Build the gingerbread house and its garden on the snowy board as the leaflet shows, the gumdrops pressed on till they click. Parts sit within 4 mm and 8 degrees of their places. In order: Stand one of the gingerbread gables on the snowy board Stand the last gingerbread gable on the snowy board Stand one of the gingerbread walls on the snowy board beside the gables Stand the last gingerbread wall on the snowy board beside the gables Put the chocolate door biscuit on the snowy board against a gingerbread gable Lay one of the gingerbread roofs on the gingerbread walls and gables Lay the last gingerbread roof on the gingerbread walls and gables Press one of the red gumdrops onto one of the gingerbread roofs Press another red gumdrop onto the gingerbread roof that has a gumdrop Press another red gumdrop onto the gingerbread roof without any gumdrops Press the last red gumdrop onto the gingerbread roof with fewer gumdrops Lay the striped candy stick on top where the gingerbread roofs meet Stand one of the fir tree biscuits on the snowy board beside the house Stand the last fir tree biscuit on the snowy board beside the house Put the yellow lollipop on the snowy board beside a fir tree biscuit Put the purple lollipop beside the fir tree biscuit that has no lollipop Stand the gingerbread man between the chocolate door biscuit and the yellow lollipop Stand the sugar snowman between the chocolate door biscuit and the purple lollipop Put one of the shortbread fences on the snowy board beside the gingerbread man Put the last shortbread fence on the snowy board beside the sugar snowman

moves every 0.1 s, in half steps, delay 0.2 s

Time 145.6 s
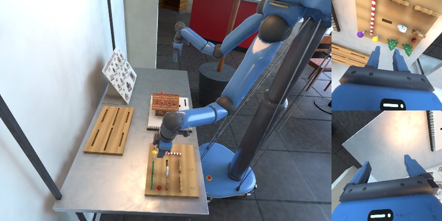C540 R531658600500600500467500405094e600625570 L506676385482597514507515401038e580632425

L511564422482506509500
L509564439482506505500
L506560459486504503500
L501548477489504501500
L496532493
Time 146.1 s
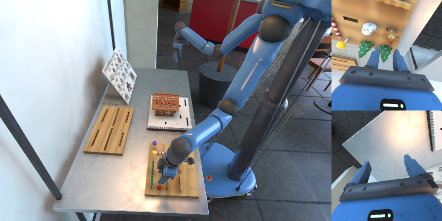C540 R531658600500600500467500405094e600625570 L509693364474597503501504400038e581630418

L496516500
L496506502
hold
L500500500
hold
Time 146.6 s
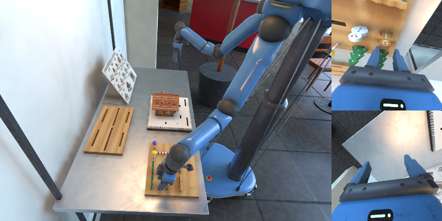C540 R531658600500600500467500405094e600625569 L508699362474597500500500400038e580629417

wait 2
L498508501
L498518501
L496530500
L493536499
L493528499
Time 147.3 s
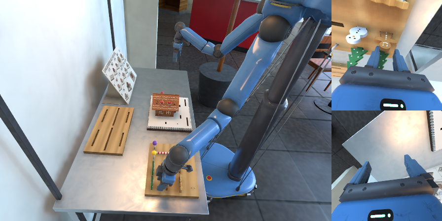C540 R531658600500600500467500405094e600625569 L508702362474597500500500400038e579628416

L496518500
L498508501
hold
L500498500
L500500500498500501462
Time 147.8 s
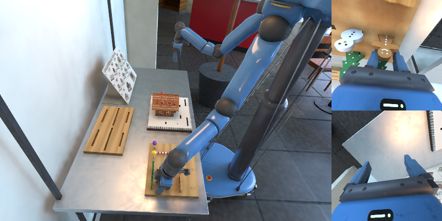C540 R531658600500600500467500405094e600625569 L506708362474597500500500400038e577626414

hold
hold
hold
hold
hold
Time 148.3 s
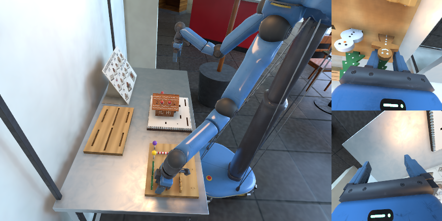C540 R531658600500600500467500405094e600625570 L506708362474596500500499400031e577627414

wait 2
L500494500
L500486500
L502474504501500497500
L503462510
L506450524500504496500
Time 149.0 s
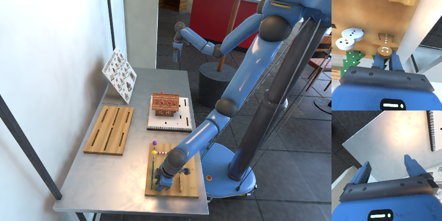C540 R531658600500600500467500405094e600625569 L506707362474596500500499400019e577627415

L510440545501508488500
L514440567498510483500
L517442581497510481500
L519446589495510482500
L518452592493510483500
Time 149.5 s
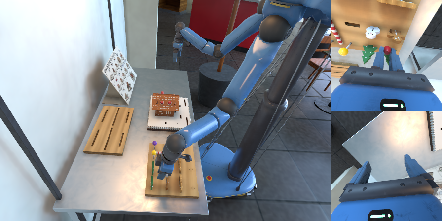C540 R531658600500600500467500405094e600625569 L508693371482598500495499400019e581631422

L517458593492508484500
L515460594489506488500
L511464596486504491500
L511466598486504494500
L509470599486506498500
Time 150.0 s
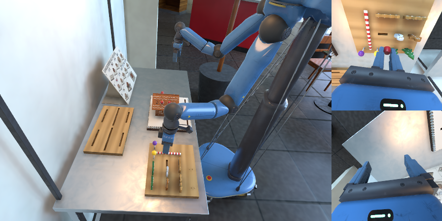C540 R531658600500600500467500405094e600625569 L514679396495600492487492401019e587636435

L504472599485506501500
L502474598483506507500
L502474598482508509500
L502476598483510511500
L500476599484510513500
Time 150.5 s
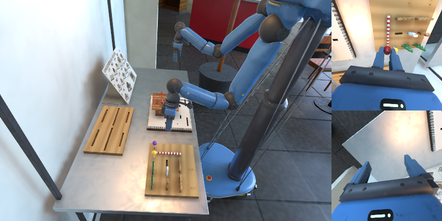C540 R531658600500600500467500405094e600625569 L516671424494597477482476405019e594639446

L500478599484510513500
L499480602485510515500
L499484602486512516500
L499486602486512516500
L498490605489512513500
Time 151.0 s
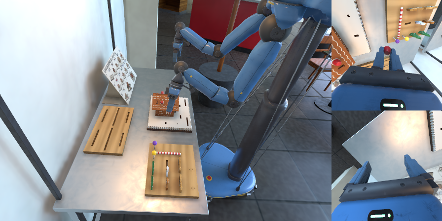C540 R531658600500600500467500405094e600625569 L516664452480590462478458412019e599639451

L498494605490510512500
L500502604492508511500
L500510604493508508500
L499516602493506504500
L498522600493502499500
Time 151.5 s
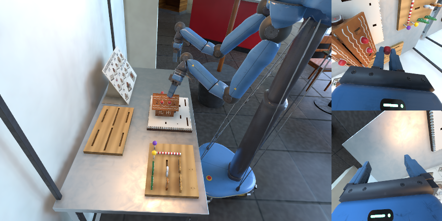C540 R531658600500600500467500405094e600625569 L516662481464582455476445420019e597638459

L499528598493500495500
L500534595493496490500
L501536580494492488500
L503532557494492488500
L502528530496492488500
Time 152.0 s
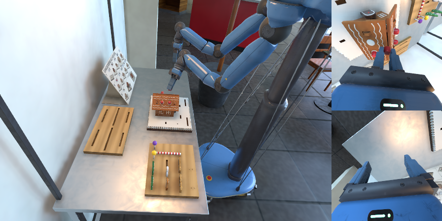C540 R531658600500600500467500405094e600625569 L516669508465578448475439425019e587632477

L502524508498494492500
L503520492
L502516487499500498500
L502510490
L500504496
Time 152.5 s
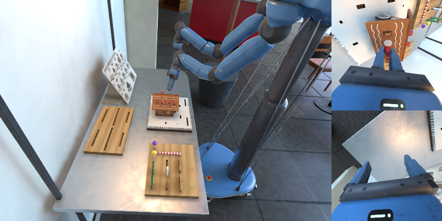C540 R531659600500600500467500405094e600625569 L517677516475578443474437426019e581626487

hold
hold
hold
hold
L500502496
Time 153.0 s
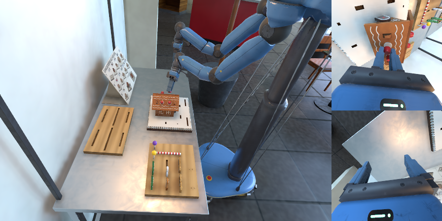C540 R531659600500600500467500405094e600625569 L517678515475578442474437427019e581626486

L500504491501498502500
L502508490
L500510491
L500508491
L501506493
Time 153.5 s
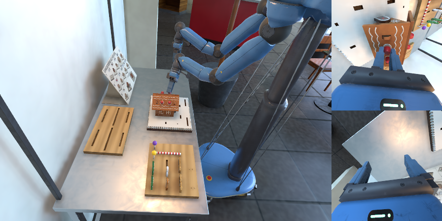C540 R531658600500600500467500405094e600625570 L517680513475578442475437426019e582627485

L502506495
L501504497502500499500
hold
L500502500
L500500500
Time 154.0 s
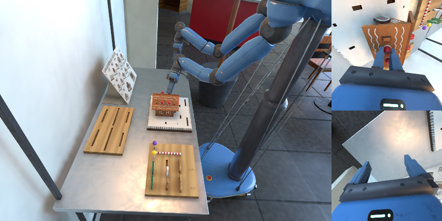C540 R531658600500600500467500405094e600625570 L517680512475578443475437426019e582627484

hold
hold
hold
L500500500500500500514
L500500500500500500511
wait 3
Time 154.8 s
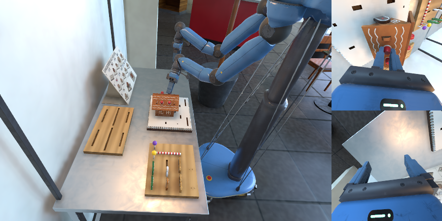C540 R531658600500600500467500405094e600625569 L517680512475578443475437426019e582627484

hold
L501496502
L504488507
L506478515
L506468520503500501500
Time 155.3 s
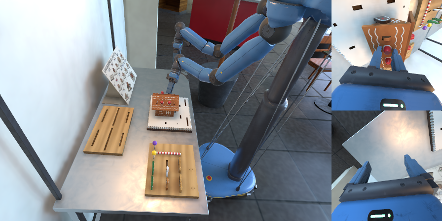C540 R531658600500600500467500405094e600625569 L517680513475578443475438426030e582627484

L501464515508498503500
L489468501513496504500
L477472482522496507500
L466470466528494510500
L464470449532490513500
